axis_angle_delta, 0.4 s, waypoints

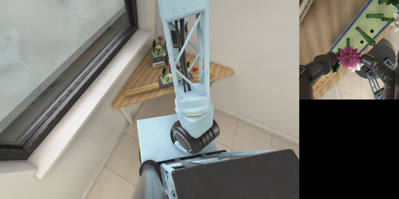R 580 -64 975, -2 -2 -100, -70 -71 3, 46, tips 0 -36 176, 30 103 173, 0 33 178, -30 95 176. Camera 0 194 1667, 42 -7 -90, -16 -99 0

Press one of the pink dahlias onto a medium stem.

position: 0.0 0.0 -0.5; gripper: 3.1; thumb: 0.0 1.1 -0.3; index: 0.0 0.6 -0.3; middle: 0.0 -1.7 -0.5; ring: 0.0 0.0 0.0
